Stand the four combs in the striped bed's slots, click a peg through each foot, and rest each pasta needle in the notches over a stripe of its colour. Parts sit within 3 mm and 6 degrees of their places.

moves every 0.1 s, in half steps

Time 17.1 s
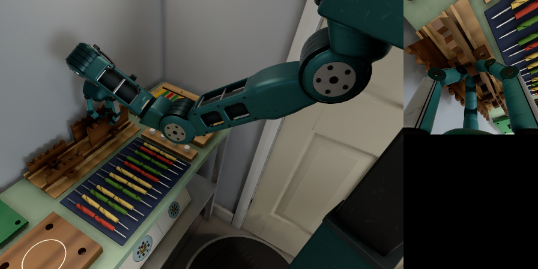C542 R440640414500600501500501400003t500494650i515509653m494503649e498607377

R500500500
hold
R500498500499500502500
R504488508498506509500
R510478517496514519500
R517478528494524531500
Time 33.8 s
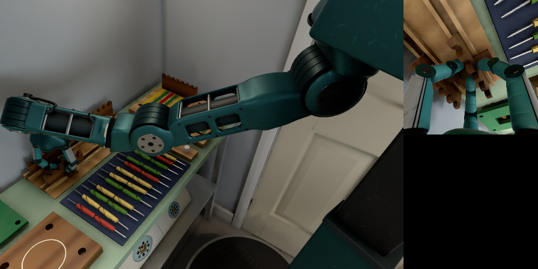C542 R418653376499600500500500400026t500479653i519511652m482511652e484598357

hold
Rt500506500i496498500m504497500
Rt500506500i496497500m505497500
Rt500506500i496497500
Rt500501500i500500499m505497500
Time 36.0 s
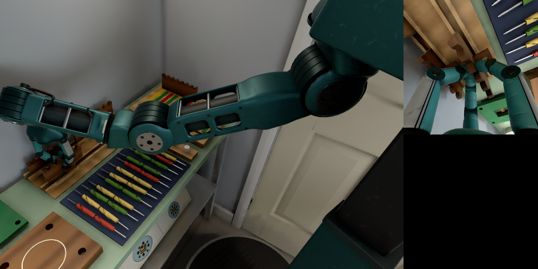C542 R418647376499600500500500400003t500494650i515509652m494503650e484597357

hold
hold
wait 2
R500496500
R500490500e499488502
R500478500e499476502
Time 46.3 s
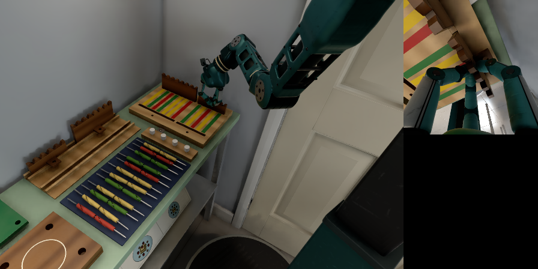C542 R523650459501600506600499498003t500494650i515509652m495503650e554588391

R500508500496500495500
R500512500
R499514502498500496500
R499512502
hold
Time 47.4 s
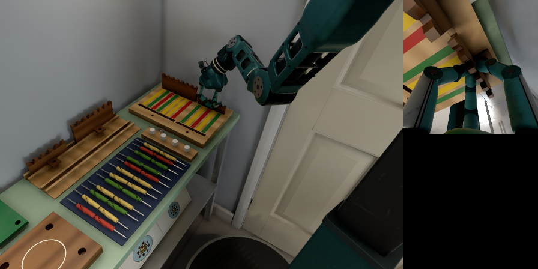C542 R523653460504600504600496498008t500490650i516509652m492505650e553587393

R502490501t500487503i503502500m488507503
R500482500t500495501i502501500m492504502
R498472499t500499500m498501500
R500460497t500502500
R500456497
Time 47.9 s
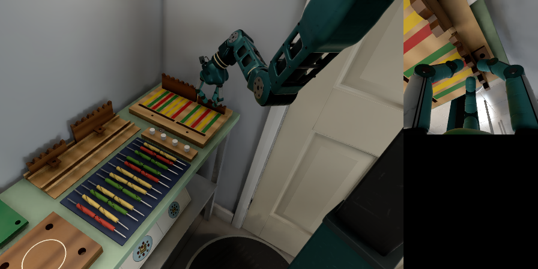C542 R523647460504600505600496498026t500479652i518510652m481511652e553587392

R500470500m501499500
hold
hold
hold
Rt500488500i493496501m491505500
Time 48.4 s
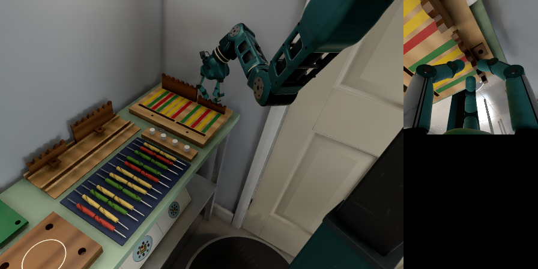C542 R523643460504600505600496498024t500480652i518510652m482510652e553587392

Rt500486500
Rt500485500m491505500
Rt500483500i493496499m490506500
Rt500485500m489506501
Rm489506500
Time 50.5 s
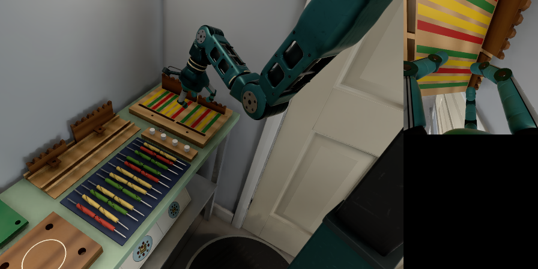C542 R506640452508589544560460570053t500452653i507504652m459524653e546590383

R449492474524436485500
R449492474524436485500
R446492475524434485500
R444492475522436484500
R442492477523436482500
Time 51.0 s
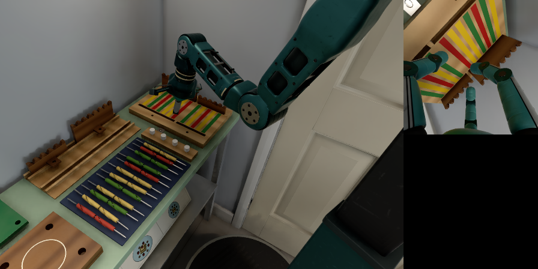C542 R493638447490579560513441580053t500452653i507504652m459524653e544591376

R441492478523436482500
R444494478523436482500
R445494476523436480500
R446492475523436480500
R442492477521436478500
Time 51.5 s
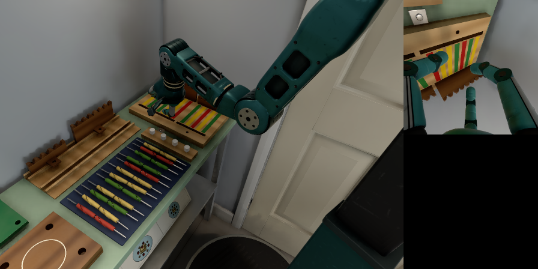C542 R477636440464569563457428555053t500452653i507504652m459524653e541591373

R444492478520436480500
R444492478518436479500
R445492476518436479500
R444490478518434479500
R446488479518434479500
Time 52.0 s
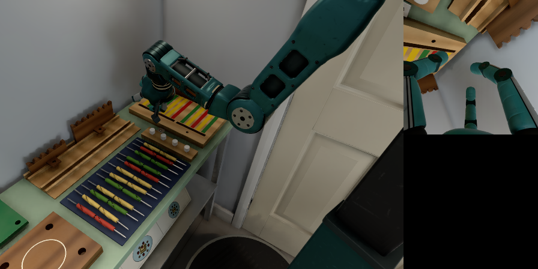C542 R462633434445568548425434507053t500452653i507504652m459524653e536590373

R447488480518434479500
R446488482516434479500
R446490482516434479500
R446492482518436479500
R448494479518436479500
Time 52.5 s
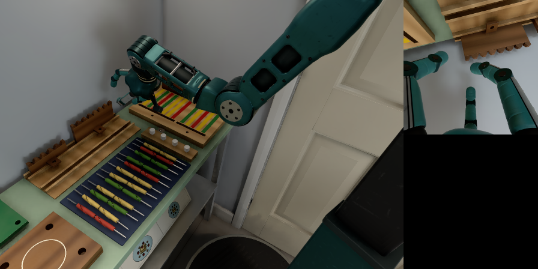C542 R448631428437574524426452453053t500452653i507504652m459524653e528587375

R448494479518434479500
R447494480520436477500
R447494480521436478500
R450494480521436478500
R456496482524438478500
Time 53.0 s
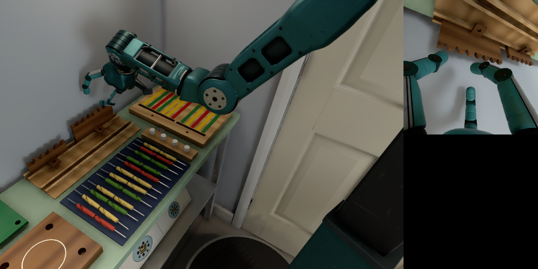C542 R435630422445584503459476412053t500452653i507504652m459524653e518581377

R459498484523444480500
R467502487520452483500
R474508491517464488500
R483514492512474491500
R492512497506486495500
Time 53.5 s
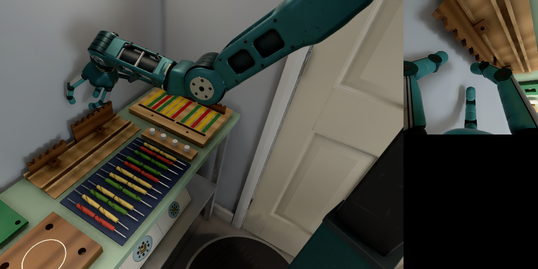C542 R427632419458591498494495400053t500452653i507504652m459524653e511576377

hold
hold
hold
R503516502
R506532505
R508548506
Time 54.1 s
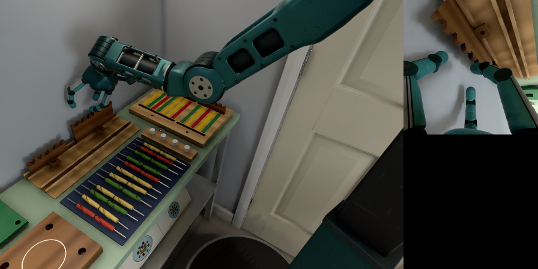C542 R427634419459591498496496400053t500452653i507504652m459524653e511576378

R505556504
R503556502
R502552501
R503542500
R504532498
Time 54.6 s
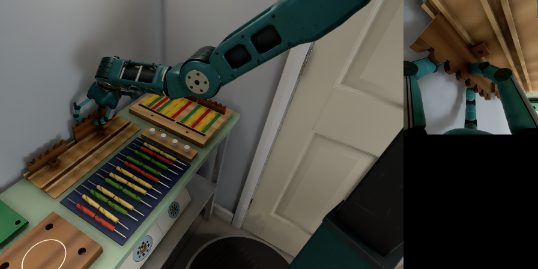C542 R428648420459591498496496400053t500452653i507504653m459524653e509574379

R504518498
hold
hold
hold
Ri490494493
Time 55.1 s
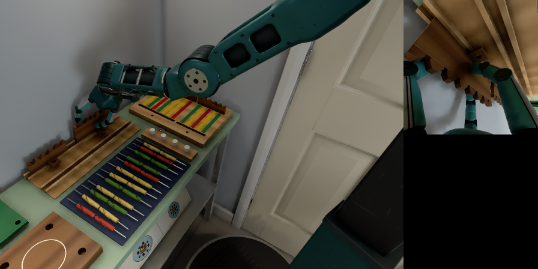C542 R429651420458591498496496400053t500452653i507504653m459524653e508573379

Ri488493492
Ri487492491
Rt500501500i486492490
Rt500502500
Rt500503500
hold
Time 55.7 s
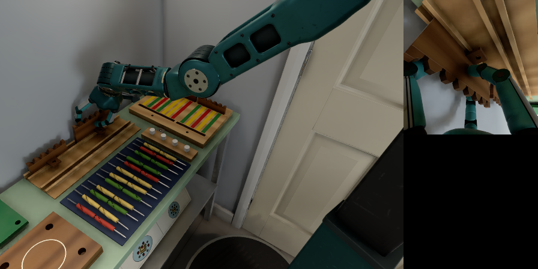C542 R429651420459591498497496400050t500451653i503501650m459524653e508573379

Rt500504500
Rt500504500
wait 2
R500494500
R501488498
R504482498
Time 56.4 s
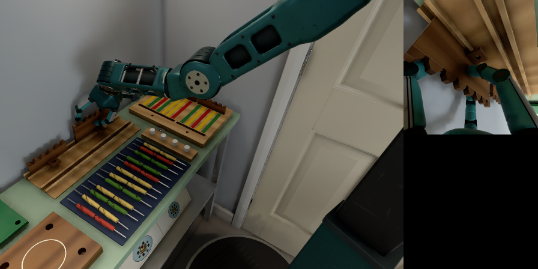C542 R429650419459591498497496400049t500452653i503501650m459524653e509574379

R507476498
R508470496
R510470493t500498500
R506478495t500497500
Rt500496499m501499499
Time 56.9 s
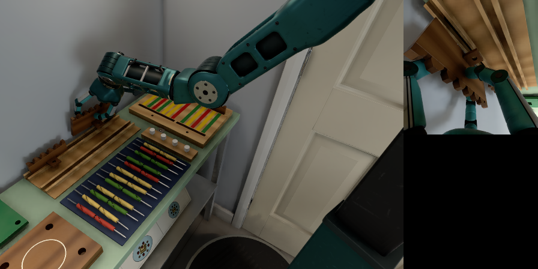C542 R430643419458591498496496400050t500451653i498499647m458524653e514578377

Rt500497499
Rm502499499
R500496500t500502500m502499500
R505482504497504500500
R513468510496512499500
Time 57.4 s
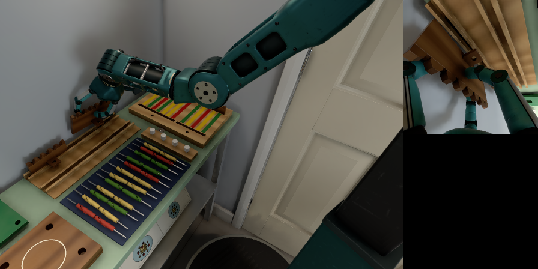C542 R431641419458591498494495400051t500449652i498499647m458524652e514578377

R528468519494526498500
R544478525489540494500
R553488533486550495500
R553488535484556495500
R555492537485560496500
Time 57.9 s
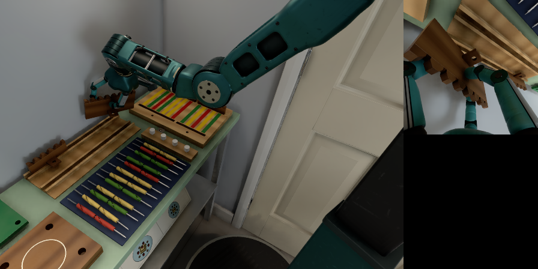C542 R443636427462592504456486412051t500449652i498499647m458524652e516579379

R552494537485562496500
R552496537485562496500
R549492535487560498500
R552492534488560499500
R553492535487562500500
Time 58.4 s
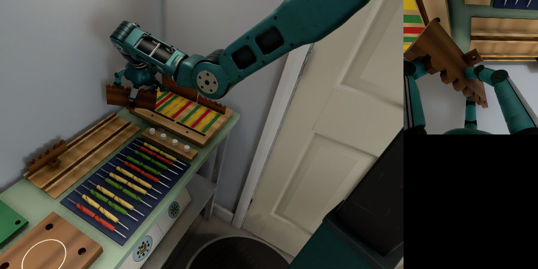C542 R455635435467594512419479445051t500449652i498499647m458524652e516577384

R558494536489562502500
R558498536490560503500
R556504535490554503500
R551512531493546502500
R534526521496530502500
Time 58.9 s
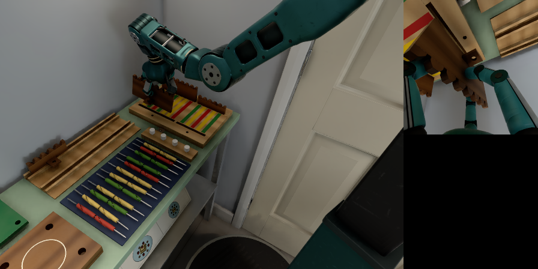C542 R470636445473594520404473496051t500449652i498499647m458524652e519577390

R517538508497514500500
R504528501
R500512500500502500500
hold
hold
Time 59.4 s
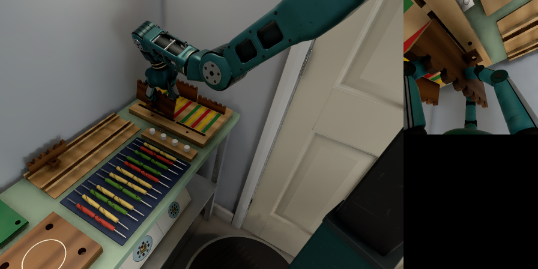C542 R471641445473594520404473500051t500449652i498499647m458524652e520576391

R500506497
R499514494
R499518494
R500514497
R500508500
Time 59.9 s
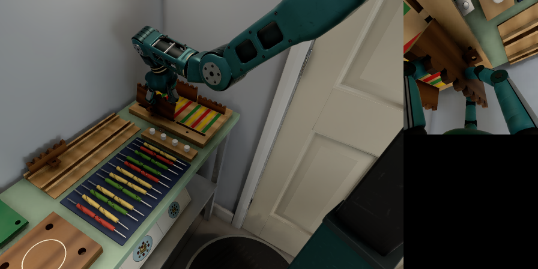C542 R471644445473594520404473500051t500449652i498499646m458524652e520576391

R500502503
R502500504499500502500
R503500502
R503500502
R502502504
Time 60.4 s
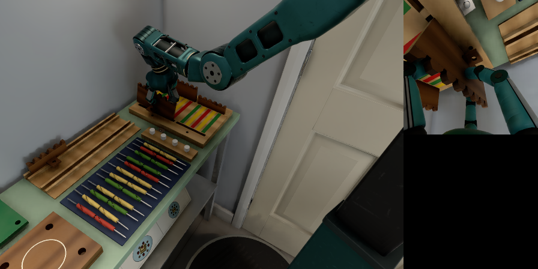C542 R472644445473594519404472500051t500450652i498499646m458524652e520576392

R504502505
hold
R504502498501500498500
R503504492502500497500
R506504489504500495500
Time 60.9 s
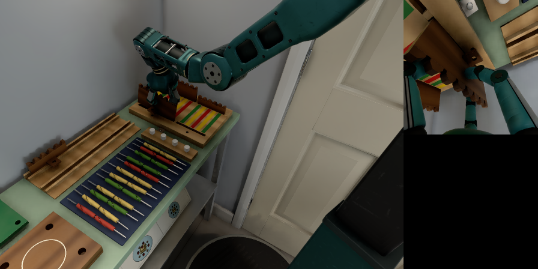C542 R472645445474595520403474500051t500450652i498499646m458524652e520577391

R504502488504498495500
R502504494502498494500
R501506496498500493500
R500508500495502494500
R500508500495502494500
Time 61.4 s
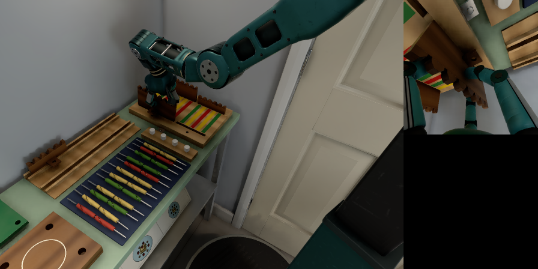C542 R472646444478595520402478499051t500450652i498499646m457525652e518575391

R500506500496500495500
R501506498498500493500
R500508500496500495500
R498512499
R499514502497500498500
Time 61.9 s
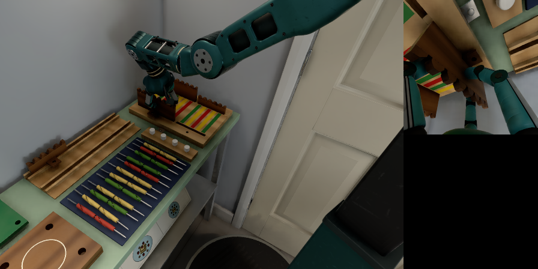C542 R472648444482597518402482499051t500450652i498499646m457525652e514571394

R497512500
hold
hold
hold
Rt500503501i507504506m501499501
Rt500505501i509505507m502499501
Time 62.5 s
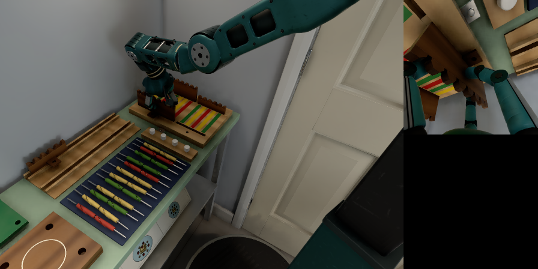C542 R472650445483597517402483500051t500450652i498499647m457525652e513569396

Rt500507501i512507507m503498500
Rt500507500i509505505m504498500
Ri502501502m504498499
Rt500503499i498499500
Rt500501498m501499499
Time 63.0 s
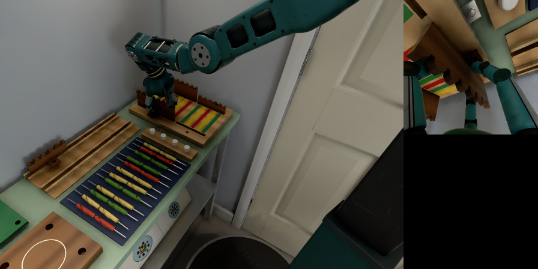C542 R472650445483597517401483499050t500454653i508505654m461523652e513569396

R497500498500500500500t500498498i497498499m499501500
Rt500496498m496502500
Rt500495499m495503500
Rt500496500m494503500
Rt500498502
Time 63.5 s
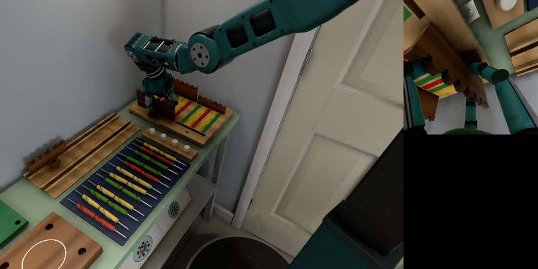C542 R471650445483597517401483499056t500448651i505503653m455526652e512568396

R500500500t500502503m500500501
R503498502t500506504m503498501
R505490504t500509503m504498500
R502472504t500511501
R500450503t500508498
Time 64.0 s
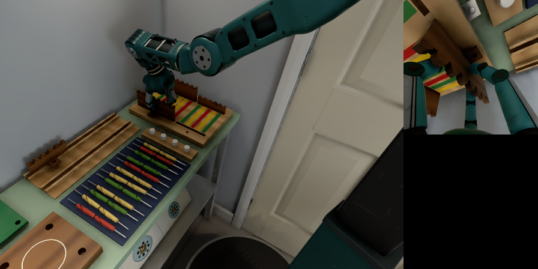C542 R472646445483597517402483499048t500457655i505503653m458524653e514570395

R502424501t500500496
R503412500t500494495
R502436501t500494495
R502474501t500493499i501500499
Rt500497502i501501499
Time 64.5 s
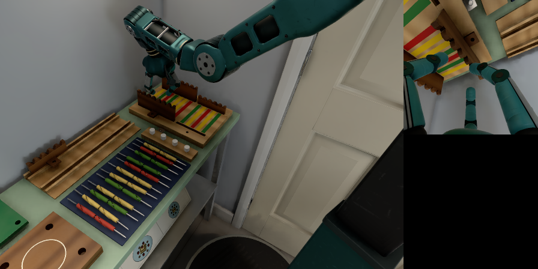C542 R472632445483597517402483499052t500451650i505503653m458524652e516573394

Rt500499503
hold
Ri501501500
R490500493500494500500
R472500481502486501500
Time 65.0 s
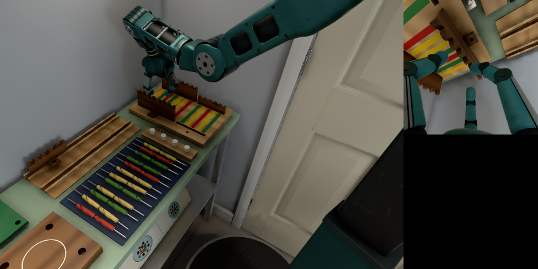C542 R472632445483597517402483498053t500452652i507504652m458524652e516572393

R448500466502476504500
R431500453504466505500
R418500443508454506500
R410500437510446507500
R410498430510442507500
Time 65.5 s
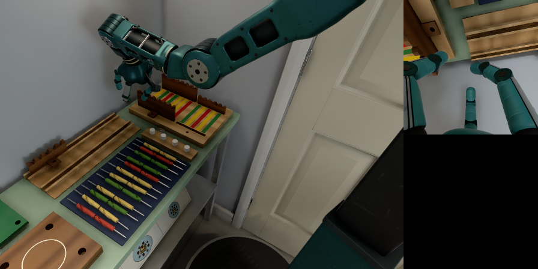C542 R451632431472595514411479460053t500452652i507504652m458524652e510572386

R415488426511442506500
R425480421512442504500
R430472414512442504500
R432470411513442502500
R430466410513442502500
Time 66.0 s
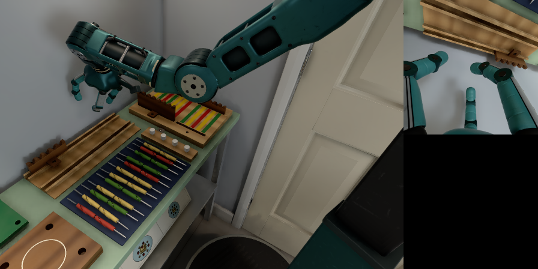C542 R432626409464593507443484419053t500452652i507504652m458524652e506573374

R426466412513442502500
R421466413514442505500
R419470421514446505500
R420474430512454504500
R429480444509462504500
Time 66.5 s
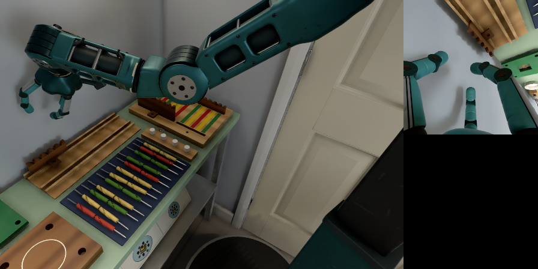C542 R412618389460592500486494401053t500452652i507504652m458524652e499568365

R445488456506472505500
R466494472504484505500
R484496488
hold
R502500501500500500500
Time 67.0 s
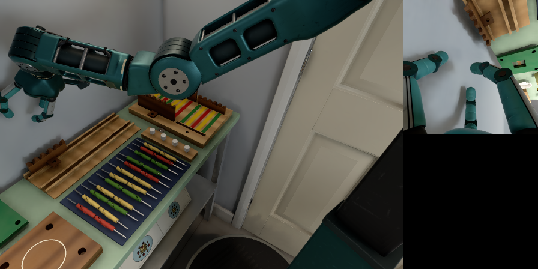C542 R406617384458591498496496400053t500452652i507504652m458524652e495564362

R502500501
hold
R500504500
R500516500e500518500
R500532500e500536500
R502548501e502550501
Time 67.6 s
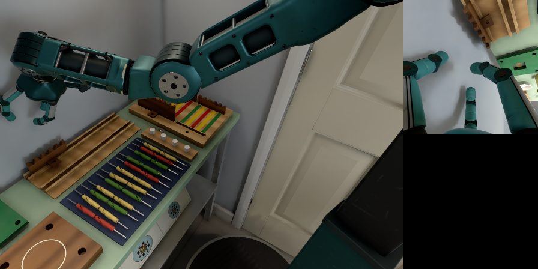C542 R406619384458591498496496400053t500452652i507504652m458524652e495567362

R500556500e500548500
R500558500e500548500
R500552500e500546500
R500546500e500546500
R500544500e500546500
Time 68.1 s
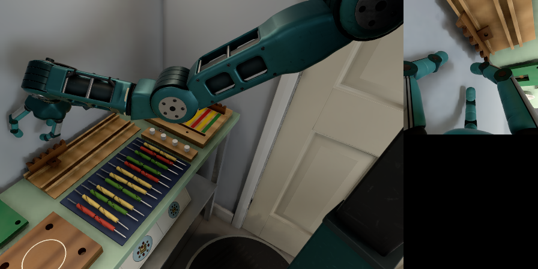C542 R406634384458591498496496400053t500452652i507504652m458524652e495579362

R500538500e500548500
R500524500e502538501
hold
hold
hold
